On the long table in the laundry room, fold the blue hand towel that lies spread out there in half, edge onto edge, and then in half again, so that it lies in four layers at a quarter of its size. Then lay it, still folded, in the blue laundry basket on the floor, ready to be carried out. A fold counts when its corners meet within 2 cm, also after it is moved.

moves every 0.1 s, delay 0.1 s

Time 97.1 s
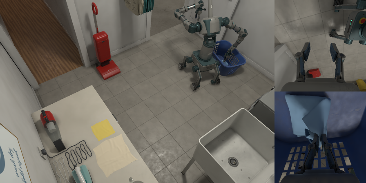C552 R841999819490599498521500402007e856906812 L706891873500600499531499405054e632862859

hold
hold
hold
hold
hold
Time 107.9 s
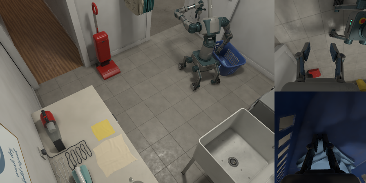C552 R815999848500600500570500572012e827936838 L706891873500600499531499405054e632862859

R497499497
hold
hold
hold
R498496498
R498492499
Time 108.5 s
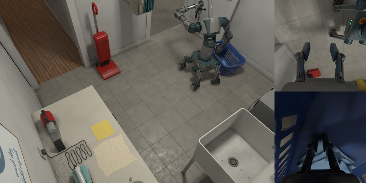C552 R815999848500600500569500572012e827936838 L706891873500600499531499405054e632862859

R498486500
R498482502500500500518
R497483503
R497486502
R498491501
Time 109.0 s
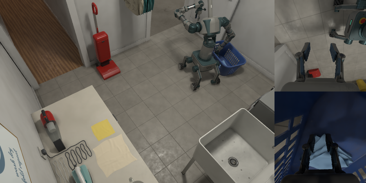C552 R814999848500600500569500572030e833932838 L706891873500600499531499405054e632862859

hold
hold
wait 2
R505489493501506500512
R510479485501512500523
R517475478500515500500
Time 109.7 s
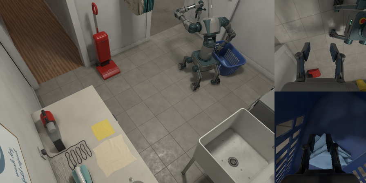C552 R814999848500600500572500570033e836929837 L706891874500600499531499405054e632862859

R520478474500517500512
R523482471500518500500
R524486469500518500506e515487469
R525489468501518500500e512488463
R525490467501517500504e509490463
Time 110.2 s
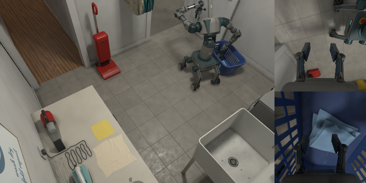C552 R825999834500600500590500545066e848920825 L706891874500600499531499405054e632862859

R523490471500515500500e507489469
R519492476500515500500e504492472
R510495486501523500500e499497472
R503497495500533500500e493503468
R500498500500543500500e489506468
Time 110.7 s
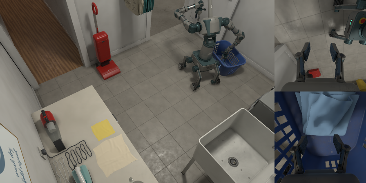C552 R835999821500600500599500512070e851915808 L706891873500600499531499405054e632862859

R500499499500551499500
R500499500500554499500
R499499500500553499500
R499498500501551499500
R499498500501549499500e476511472
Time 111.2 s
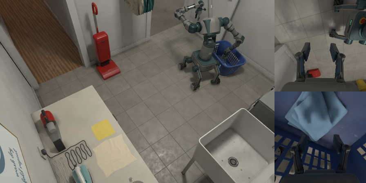C552 R836999821500600500570500429070e844918791 L706891873500600499531499405054e632862859

R500499500500542500500
R500501500500533500500
R500509500501519500500
R500516500
R500516500500500499500
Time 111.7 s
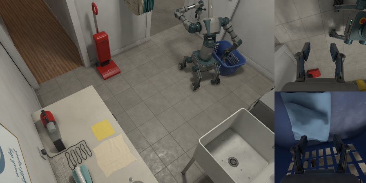C552 R836999821499600500509500400070e834923782 L706891873500600499531499405054e632862859

R500510501500500499500
R500504500
hold
hold
hold
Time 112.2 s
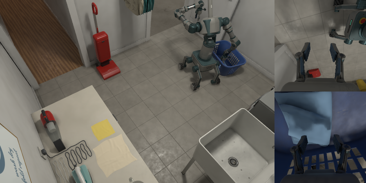C552 R836999821500600500508500400070e832927785 L706891873500600499531499405054e632862859

hold
hold
hold
R500499500
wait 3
R502503500
R505511501
R508518501
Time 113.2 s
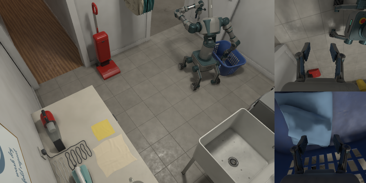C552 R836999821500600501508501400070e832928786 L706891873500600499531499405054e632862859

R509522501
R508521501
R505518500
R502513500
R500507500
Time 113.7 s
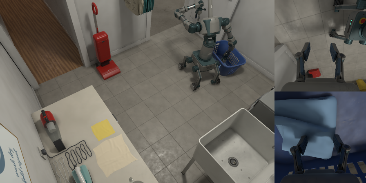C552 R840999821500600500508500400070e828936798 L706891873500600499531499405054e632862859

R500502500
hold
R500500501500499500492
R500500504
R499500506500500500490
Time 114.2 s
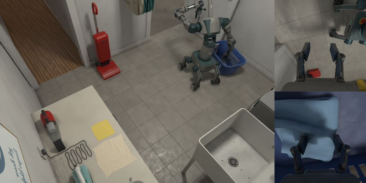C552 R840999822500600501509501400067e826938801 L706891873500600499531499405054e632862859

R499500506499501500490
R499500507500501500490
R499500506500500500490
R499500507500500500490
R499500507499500500490
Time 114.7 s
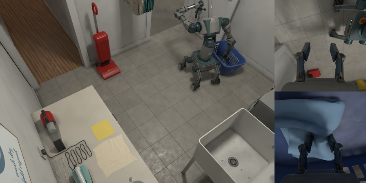C552 R840999825500600501509501400041e826938803 L706891873500600499531499405054e632862859

R499501507499500500490
R499501506500500500490
R499500507500500499490
R499500508500500499490
R498501507500500500490
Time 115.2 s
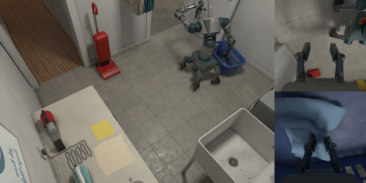C552 R840999829500600500509500400021e826938804 L706891873500600499531499405054e632862859

R498501504500500500490
R498501502500500500491
R498501502500501500492
R498501501500501500492
R498501501501500500492
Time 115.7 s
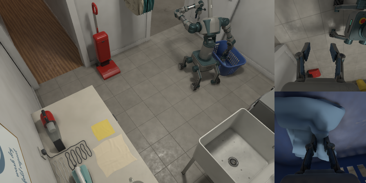C552 R839999830500600500509500400016e826938805 L706891873500600499531499405054e632862859

hold
hold
R499485504
R498471508
R499458507
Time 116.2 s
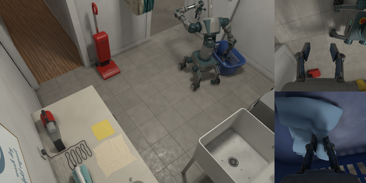C552 R839999831501600500509500400016e828936803 L706891874500600499531499405054e632862859

R499450504e528467473
R499445502e526464473
R499445500e524463478
R500445499e523462483
R500446499e521462486
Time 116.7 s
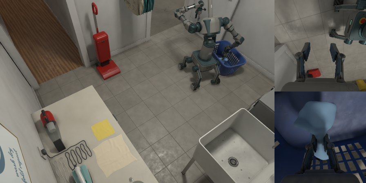C552 R839999833500600501509500400016e843918789 L706891873500600499531499405054e632862859

R499450499e518465490
R499458498e514469492
R500474499e508482497
Re503494500
R500497500
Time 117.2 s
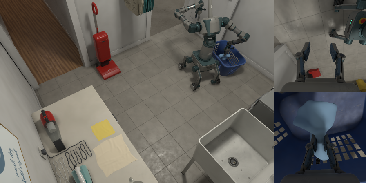C552 R839999832500600501509501400016e851901783 L706891873500600499531499405054e632862859

hold
hold
R500496501 L500496499
R499491502e504495505 L500490499501500500500e503497498
R499486503e505489506 L499483498e503491496
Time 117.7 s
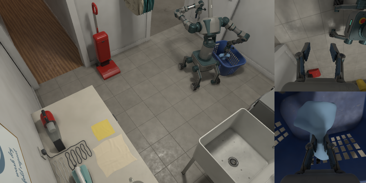C552 R839999832500600501509501400016e851901783 L706890874500600499531499405054e632862859

R499480502501500501500e506484504 L499477497e503484493
R499476500e507480503 L499475498e504481493
R499472501e508477502 L500472499501500500500e505479493
R500475500e506480502 L500475498e504480493
R500478500e504482501 L499478499e503480492
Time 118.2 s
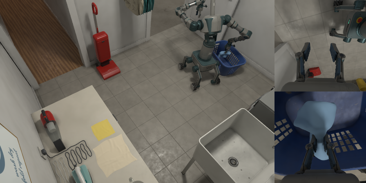C552 R838999834499600502509502400016e854891784 L706877873500600501531501405054e634853856

R500477499e504481501 L499478499e503479492
R500476499e505480501 L499476499e503478492
R500476499e505481501 L499477499e504479493
R500478499e504482501 L499480499e504482494
R500480499e503483502 L500481499e504482494
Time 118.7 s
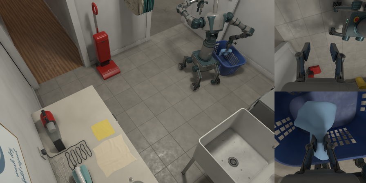C552 R838995834499600501509501400016e857880784 L706866873500600501531501405054e635841851

R500479499e503483502 L500479499e504481493
R500476499e504480502 L499476499e504478493
R500477499e504480502 L499478499e504479493
R500477498e504480502 L499479499e504480494
R500478498e504481503 L499479499500500500500e504482495
